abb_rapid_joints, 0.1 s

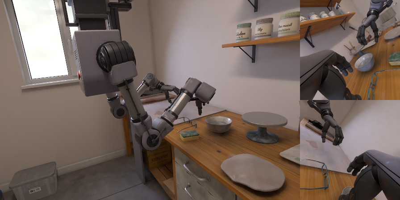R joints 8 3 123 49 -84 -37, 495 -123 161, 25 36 -90, 52 73 44, 55, tips 15 12 124, 24 82 125, 5 82 125, -14 82 122, -35 82 109. L joints 9 3 122 50 -84 -38, 499 117 160, 25 -36 -90, -51 74 -44, 55, tips 15 -12 124, 24 -81 125, 5 -82 125, -14 -82 121, -35 -82 109. Torso joints 676. Base. Camera -140 -874 468, 40 89 -24, 90 -43 -9
T_ROB_R: MoveAbsJ [8.4,3.1,123.0,49.1,-83.6,-36.6], vmax, fine, tool0;
T_ROB_R: g_MoveTo 54.9;
T_ROB_R: Set_thumb [14.9,11.8,124.1];
T_ROB_R: Set_index [23.7,81.8,125.1];
T_ROB_R: Set_middle [5.0,81.7,125.1];
T_ROB_R: Set_ring [-13.9,82.1,121.7];
T_ROB_R: Set_little [-35.4,82.2,109.4];
T_ROB_L: MoveAbsJ [9.4,2.6,121.6,49.8,-84.3,-37.8], vmax, fine, tool0;
T_ROB_L: g_MoveTo 54.8;
T_ROB_L: Set_thumb [15.0,-11.8,124.3];
T_ROB_L: Set_index [23.6,-81.3,125.1];
T_ROB_L: Set_middle [5.0,-81.7,125.2];
T_ROB_L: Set_ring [-14.0,-82.3,121.3];
T_ROB_L: Set_little [-35.4,-82.1,109.4];
Set_torso [675.9];
Set_base [0.0,0.0,0.0];

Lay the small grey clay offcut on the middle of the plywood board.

T_ROB_R: MoveAbsJ [8.3,3.5,123.1,49.4,-83.5,-36.4], vmax, fine, tool0;
T_ROB_R: g_MoveTo 54.8;
T_ROB_R: Set_thumb [14.8,12.0,124.2];
T_ROB_R: Set_index [23.6,81.8,125.1];
T_ROB_R: Set_middle [5.0,82.3,125.1];
T_ROB_R: Set_ring [-14.2,82.3,121.7];
T_ROB_R: Set_little [-35.2,82.4,109.3];
T_ROB_L: MoveAbsJ [9.5,2.2,121.6,49.5,-84.5,-37.9], vmax, fine, tool0;
T_ROB_L: g_MoveTo 54.5;
T_ROB_L: Set_thumb [15.2,-11.9,124.7];
T_ROB_L: Set_index [23.7,-81.3,125.1];
T_ROB_L: Set_middle [5.0,-81.9,125.2];
T_ROB_L: Set_ring [-13.8,-82.4,121.3];
T_ROB_L: Set_little [-35.0,-81.5,109.0];
Set_base [19.5,55.4,0.1];
